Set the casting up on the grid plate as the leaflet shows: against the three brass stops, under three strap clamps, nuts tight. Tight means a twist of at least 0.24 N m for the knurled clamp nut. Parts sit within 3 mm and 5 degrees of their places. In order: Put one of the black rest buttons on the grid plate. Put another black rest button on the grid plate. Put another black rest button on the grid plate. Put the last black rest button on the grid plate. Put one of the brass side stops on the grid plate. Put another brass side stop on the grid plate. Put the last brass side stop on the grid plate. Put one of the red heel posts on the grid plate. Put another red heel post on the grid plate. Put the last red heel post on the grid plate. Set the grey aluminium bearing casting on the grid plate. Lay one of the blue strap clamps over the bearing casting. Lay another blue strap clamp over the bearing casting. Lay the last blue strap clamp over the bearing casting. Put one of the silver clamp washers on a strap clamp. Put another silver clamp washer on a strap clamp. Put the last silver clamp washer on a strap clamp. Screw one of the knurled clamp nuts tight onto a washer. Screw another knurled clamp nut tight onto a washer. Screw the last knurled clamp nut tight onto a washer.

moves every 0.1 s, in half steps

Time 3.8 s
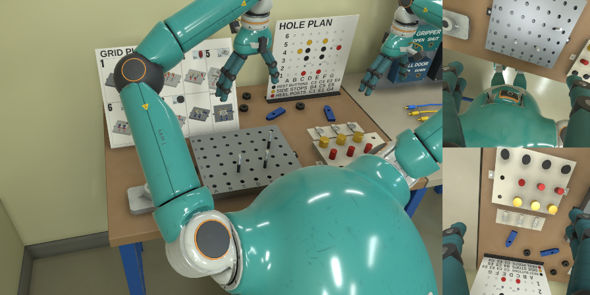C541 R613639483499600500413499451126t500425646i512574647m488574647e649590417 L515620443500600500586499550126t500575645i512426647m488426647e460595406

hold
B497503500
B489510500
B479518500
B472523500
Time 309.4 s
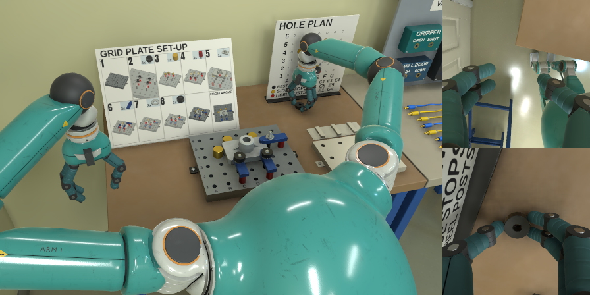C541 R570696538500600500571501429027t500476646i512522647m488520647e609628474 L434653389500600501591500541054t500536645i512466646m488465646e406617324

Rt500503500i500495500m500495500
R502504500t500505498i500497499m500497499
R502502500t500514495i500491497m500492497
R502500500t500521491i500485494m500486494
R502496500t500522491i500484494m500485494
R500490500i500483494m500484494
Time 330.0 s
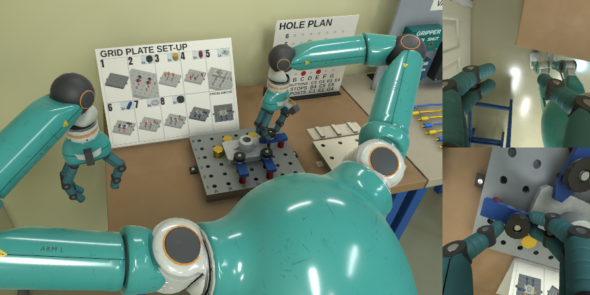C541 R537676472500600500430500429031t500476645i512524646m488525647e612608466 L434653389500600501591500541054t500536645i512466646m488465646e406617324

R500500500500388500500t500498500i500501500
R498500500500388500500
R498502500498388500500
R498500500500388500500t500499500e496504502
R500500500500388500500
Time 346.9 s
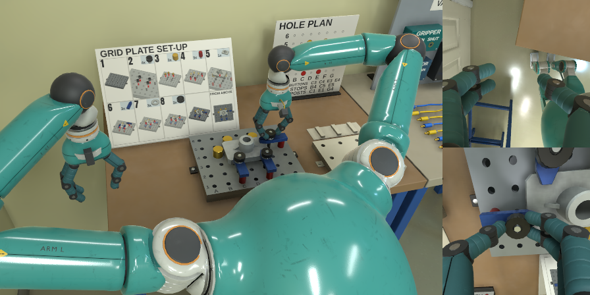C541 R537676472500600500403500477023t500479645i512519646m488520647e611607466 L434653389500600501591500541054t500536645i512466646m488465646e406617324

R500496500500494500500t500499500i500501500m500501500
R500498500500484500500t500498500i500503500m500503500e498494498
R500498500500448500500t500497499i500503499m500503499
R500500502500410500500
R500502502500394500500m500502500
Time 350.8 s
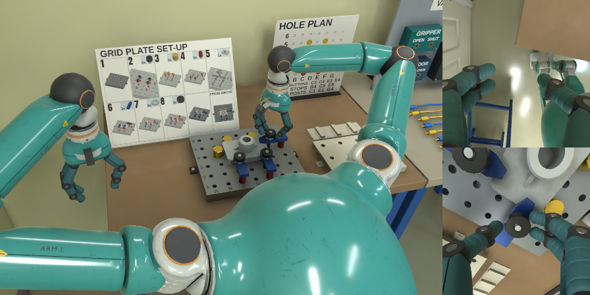C541 R537676471500600500422500563031t500476646i512523647m488524646e612618470 L434653389500600501591500541054t500536645i512466646m488465646e406617324

R498504500498502500500t500505500i500495500m500496500
R498502500498504500500t500505500i500501500m500495500
R500500500500512500500t500506498i500496499m500497499
R500500500500526500500t500517493i500488496m500488496
R500500500500558500500t500526487i500479492m500480492
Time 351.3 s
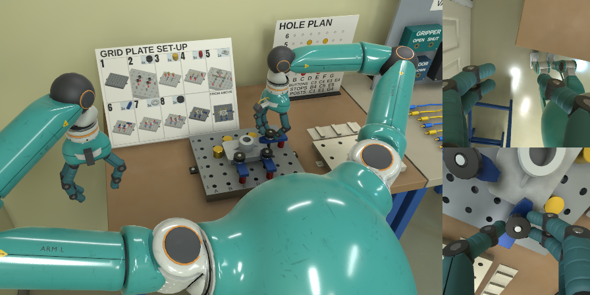C541 R536677471500600499429500571025t500479645i512521646m488522646e612618470 L434653389500600501591500541054t500536645i512466646m488465646e406617324

R498500500502590500500t500528486i500477491m500477491
R498500500502604500500t500528486i500477491e498488496
R498498500500606500500
R500498502500608500500
R500498502500600500500
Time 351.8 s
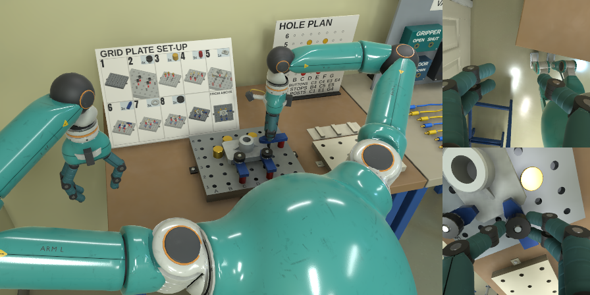C541 R536677471500600500524500597023t500480645i512520646m488521646e612616469 L434653389500600501591500541054t500536645i512466646m488465646e406617324

R500498500500564500500
hold
hold
hold
hold
R500498500500546500500e500490496
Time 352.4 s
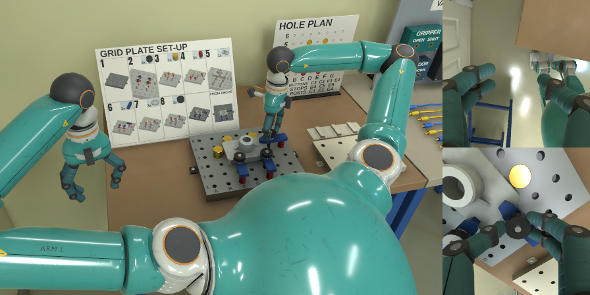C541 R536677471500600500545501589023t500480645i512520646m488521646e612616469 L434653389500600501591500541054t500536645i512466646m488465646e406617324

R500498500500592500500
R500498500500606500500
R500498500500606500500
R500498500500608498500e498486496
R500498500500602498500
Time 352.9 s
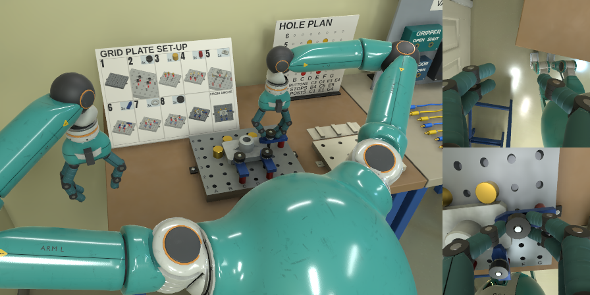C541 R536677472500600500599500510023t500480645i512520646m488521646e611614469 L434652389500600501591500541054t500536645i512466646m488465646e406617324

R500498500500564500500
hold
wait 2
Rt500514494i500489496m500488496
Rt500499500i500499500m500499500
R500498498500496500500t500498500i500501500m500501500
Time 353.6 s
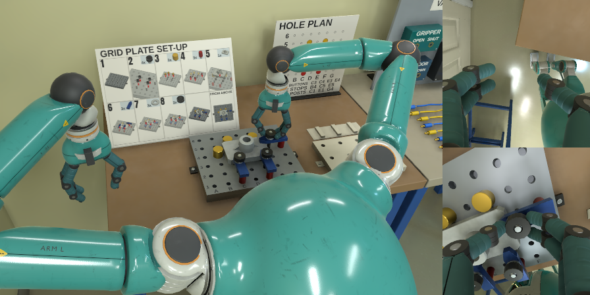C541 R536677472500600500600500492024t500480645i512520646m488521646e611613468 L434653389500600501591500541054t500536645i512466646m488465646e406617324

R500498498500490500500t500498500i500503500m500503500
R500500498500484500500t500498500i500503500m500503500
R500500500500480500500
R500500500500486500500m500501500
Rt500498500
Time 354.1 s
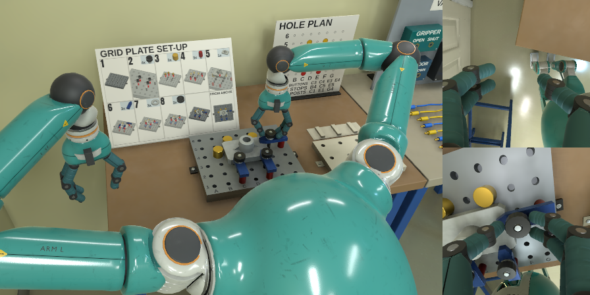C541 R536677472500600500600500505031t500476645i512524646m488525646e611614468 L434653389500600501591500541054t500536645i512466646m488465646e406617324

Ri500501500
Rt500498500m500501500
Rt500504500i500496500m500496500
R500500502
Ri500495500
R500500500500502500500i500501500m500495500
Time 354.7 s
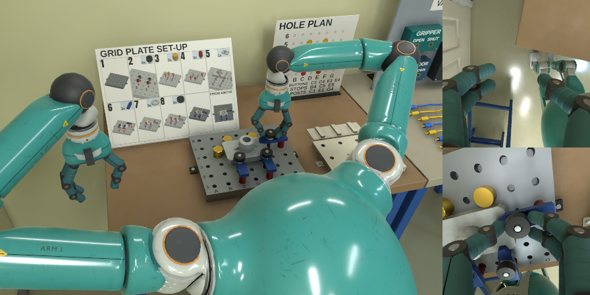C541 R536677472500600500600500505027t500478645i512522647m488522647e611614469 L434653389500600501591500541054t500536645i512466646m488465646e406617324

R500500500t500510497i500492498m500493498
R500500500500502500500t500520491i500484494m500485494
R500500500500508500500t500528486i500477491m500478491
R500498502502540500500
R500498502502574498500t500527487i500478492m500478492e498492498
